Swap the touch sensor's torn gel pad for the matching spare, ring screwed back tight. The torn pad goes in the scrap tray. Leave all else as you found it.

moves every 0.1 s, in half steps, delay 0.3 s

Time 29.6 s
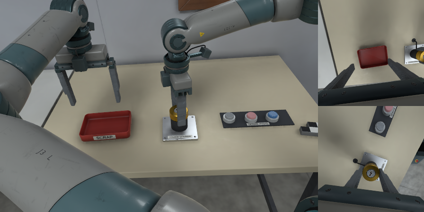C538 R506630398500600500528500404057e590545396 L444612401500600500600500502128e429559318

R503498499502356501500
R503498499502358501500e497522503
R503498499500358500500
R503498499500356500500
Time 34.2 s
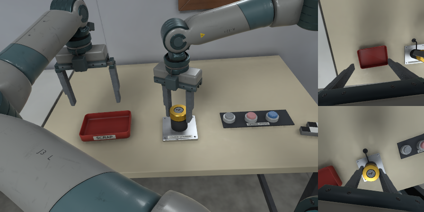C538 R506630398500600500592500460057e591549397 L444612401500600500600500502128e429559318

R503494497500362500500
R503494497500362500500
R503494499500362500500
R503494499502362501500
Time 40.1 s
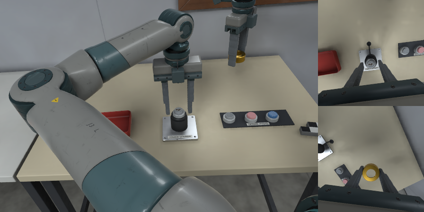C538 R561612448500600500563500577057e635548406 L506625398500600500600500501056e445564339

L501498498500500500460
L501498498500500500460
L501498498500500500490
L501498498502500501490
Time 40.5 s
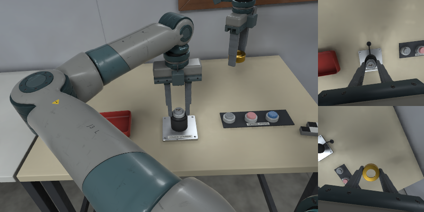C538 R561612448500600500563500577057e635548406 L506626398500600500600500501036e445566339

L501498498502500501490
hold
L501498498500500500500
R501498498
hold
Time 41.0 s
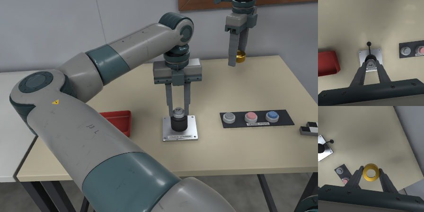C538 R561612448500600500563500577057e635548406 L506626398500600500600500501036e445566339

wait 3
L503486499
L498472499
L481456500
L456450500e485472482
L419462503e467480464
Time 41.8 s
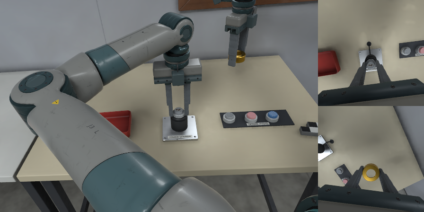C538 R561612448500600500563500577057e635548406 L506626398500600500600500501036e445565339

L391478505e460488456
L372494507
L363502506
L362502506
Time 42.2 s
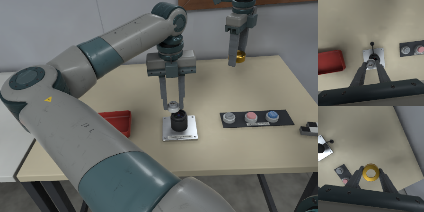C538 R561612448500600500563500577057e635548406 L501619398500600500600500501036e443561337

L363502506
L363504508
L367512508
L391532507e484514478
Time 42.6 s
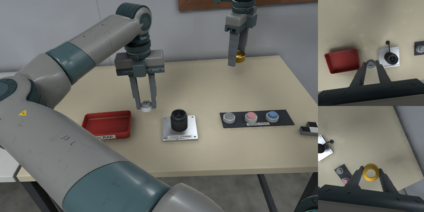C538 R561612448500600500563500577057e635548406 L479619400501600500600499501036e435562327

L421552504
L456558500
L479548500
L494528498
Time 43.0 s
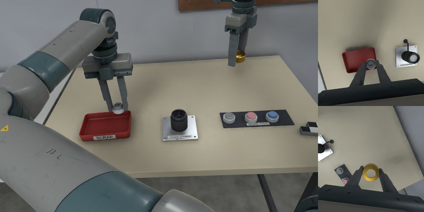C538 R561612448500600500563500577057e635548406 L457621401501600500600499501036e430564321

hold
hold
L503498499
hold
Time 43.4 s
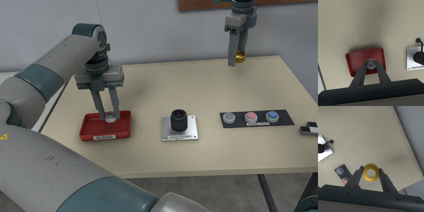C538 R561612448500600500563500577057e635548406 L451629402500600500600500501036e429567319

hold
hold
hold
L504496499
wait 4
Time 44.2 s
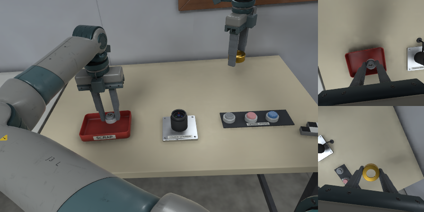C538 R561612448500600500563500577057e635548406 L452630402500600500600500501036e429568319

L501506498
L501516498
L501532498
L503540499
L503538499
L503530499500500500512
